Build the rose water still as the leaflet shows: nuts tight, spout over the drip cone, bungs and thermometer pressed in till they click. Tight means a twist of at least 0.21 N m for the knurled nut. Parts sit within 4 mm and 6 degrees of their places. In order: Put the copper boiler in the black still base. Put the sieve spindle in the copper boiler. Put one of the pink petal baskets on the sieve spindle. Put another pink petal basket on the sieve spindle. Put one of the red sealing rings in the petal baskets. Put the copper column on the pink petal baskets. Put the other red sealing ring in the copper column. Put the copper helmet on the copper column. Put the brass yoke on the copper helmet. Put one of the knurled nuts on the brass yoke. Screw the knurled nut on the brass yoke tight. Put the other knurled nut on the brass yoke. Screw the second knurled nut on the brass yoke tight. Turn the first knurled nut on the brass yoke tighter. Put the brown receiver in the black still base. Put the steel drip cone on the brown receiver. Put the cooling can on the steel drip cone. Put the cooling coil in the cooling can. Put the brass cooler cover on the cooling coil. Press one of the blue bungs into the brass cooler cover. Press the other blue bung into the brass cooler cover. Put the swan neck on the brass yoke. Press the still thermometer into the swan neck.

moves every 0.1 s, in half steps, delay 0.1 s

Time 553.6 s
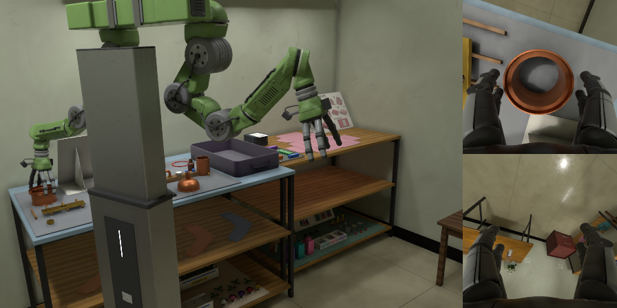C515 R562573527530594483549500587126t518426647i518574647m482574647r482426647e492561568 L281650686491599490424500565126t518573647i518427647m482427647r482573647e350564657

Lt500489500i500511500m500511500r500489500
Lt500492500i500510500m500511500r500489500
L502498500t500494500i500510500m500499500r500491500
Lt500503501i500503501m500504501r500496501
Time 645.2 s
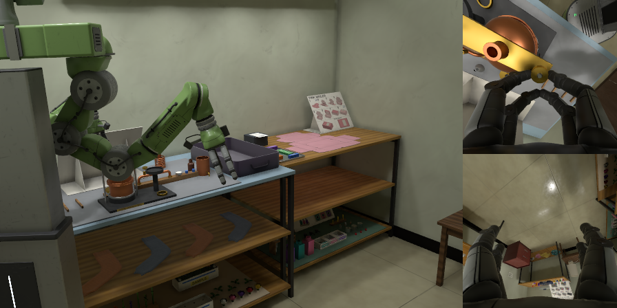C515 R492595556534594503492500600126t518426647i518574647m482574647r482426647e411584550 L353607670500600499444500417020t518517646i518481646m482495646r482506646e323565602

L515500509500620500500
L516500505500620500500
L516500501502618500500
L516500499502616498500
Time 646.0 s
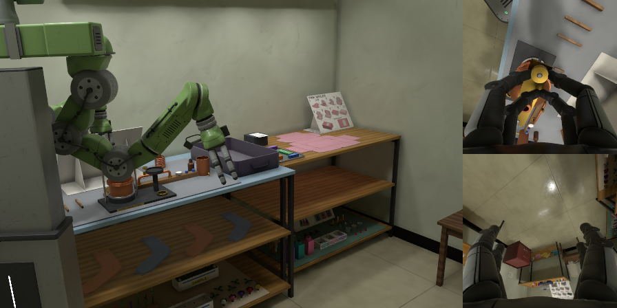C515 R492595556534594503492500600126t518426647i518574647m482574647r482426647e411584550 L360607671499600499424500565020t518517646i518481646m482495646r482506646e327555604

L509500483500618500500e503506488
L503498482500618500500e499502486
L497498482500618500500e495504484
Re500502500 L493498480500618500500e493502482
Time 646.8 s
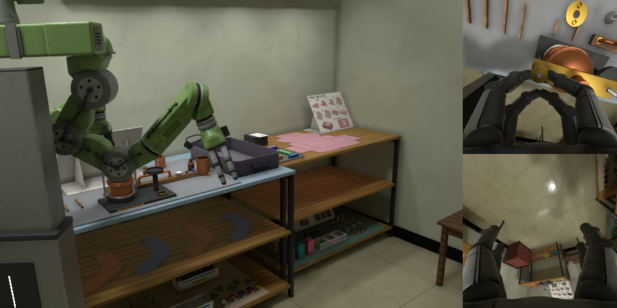C515 R493595556534594503492500600126t518426647i518574647m482574647r482426647e411584550 L361607664499600501573500568020t518517646i518480646m482495646r482506646e326558597

L483500491500620500500e489504489
L480500495500618500500e488506493
Re500502500 L480500499498614500500e488496495
L482500501500596500500e492502500
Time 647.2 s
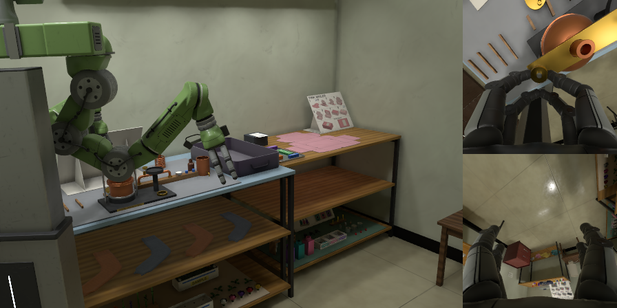C515 R492595556534594503492500600126t518426647i518574647m482574647r482426647e411584550 L357607663500600501600500492020t519517647i518480647m482495646r482506646e324558594

L486500503500570500500e494500502
L492500502500538500500
hold
hold
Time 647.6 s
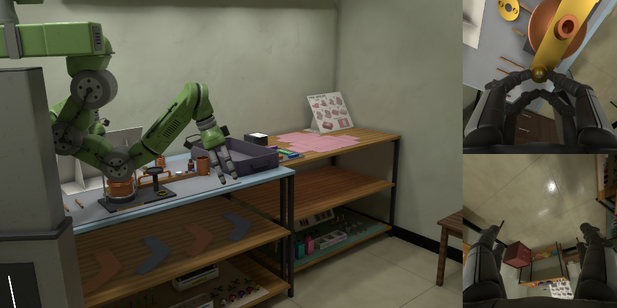C515 R492595556534594503492500600126t518426647i518574647m482574647r482426647e412584550 L355607663500600501587500451020t518517647i518481646m482495646r482506646e322558594

hold
Lt500495498i500509497m500508497r500492497
L498500500t501500500i500501500m500501500r500499500
Lt500501500i500499500m500499500r500501500
Lt500501500i500498500m500498500r500501500
Lt500502500i500498500m500498499r500502499
L496498498t500503500i500497500m500498500r500503500
L496498496t500508500i500492500m500487500r500513500
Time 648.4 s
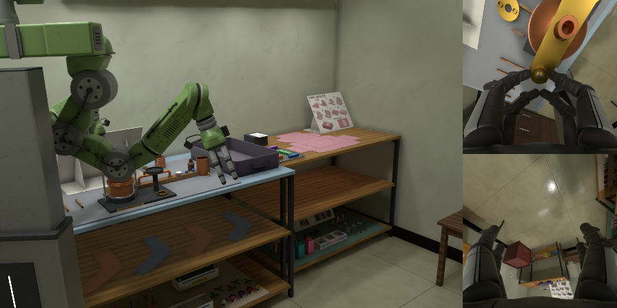C515 R493595556534594503492500600126t518426647i518574647m482574647r482426647e412584550 L355607664500600501587500451025t519519647i518478647m482492646r482508646e322558594

L498498496500496500500i500493500m500484501r500516501
L502496496500478500500t500503500i500497500
L504494496500452500500i500501499m500491500
L510492495500420500500i500503500m500496500
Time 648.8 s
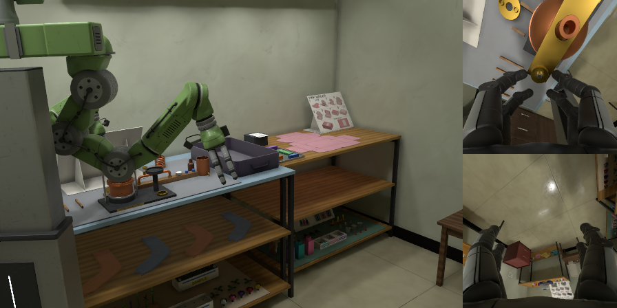C515 R492595556534594503492500600126t518426647i518574647m482574647r482426647e412584550 L355607663500600501590500456039t519527647i518472647m482479647r482522647e322558594

L516490497500396500500
L518490501500384500500
L518494503500380498500i500501500
L514498507500380498500
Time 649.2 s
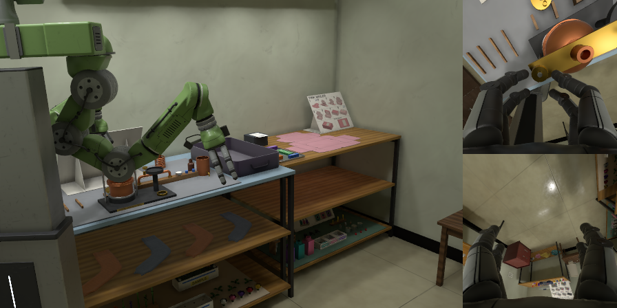C515 R492595556534594503492500600126t518426647i518574647m482574647r482426647e412584550 L358605663500600501598500522035t519526647i518474647m482475646r482524647e325561596

L509498511500380500500
L507498514500382500500
L505498516500382500500e511506523
Re498496500 L501500518500382500500e507502518
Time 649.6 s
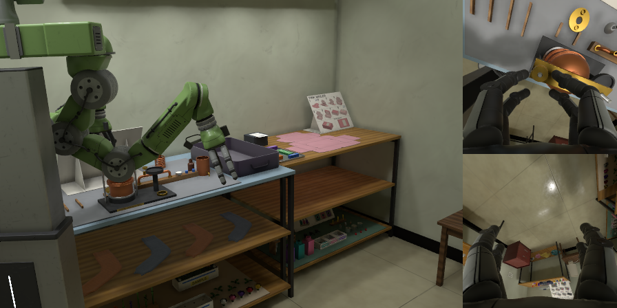C515 R492595556534594503492500600126t518426647i518574647m482574647r482426647e412584550 L361605666499600500548500588035t519526647i518475647m482475646r482525647e327564600

L497498518502380500500e505498516
L493498516502380500500e501498514
L491498513500382500500e499500512
L489498511500382498500e497500510
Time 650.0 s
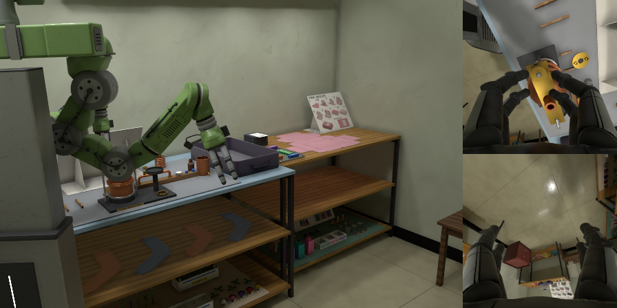C515 R493595556534594503492500600126t518426647i518574647m482574647r482426647e411584550 L361605670499600500465500594035t519526647i518475647m482475646r482525647e328564604

L485498509500380500500e496500506
L482496505502380500500e494498502
L480498503502382500500e492500500
L480500499500382500500e490502497
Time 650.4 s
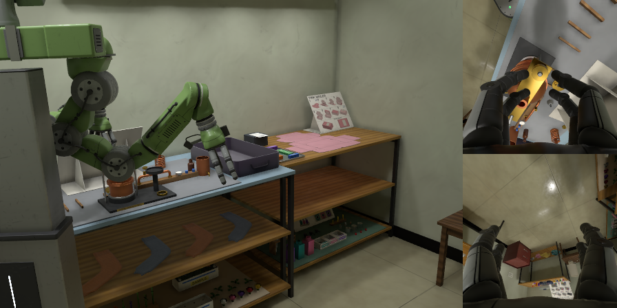C515 R492595556534594503492500600126t518426647i518574647m482574647r482426647e411584550 L359605672499600500407500536035t519526647i518475647m482475646r482525647e327564605

L480500497500380500500e490504497
L480500493500380500500e490504493
L481502489500382500500e488506491
L485500485500382500500e489504489
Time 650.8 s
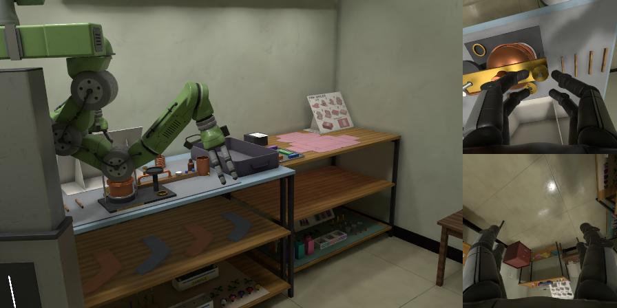C515 R492595556534594503492500600126t518426647i518574647m482574647r482426647e411584550 L355605672500600500411499453035t519526647i518475647m482475646r482525647e325565604

L487504481500380500500
L491504481500380500500
L493508482500384500500
L497506484500406500500
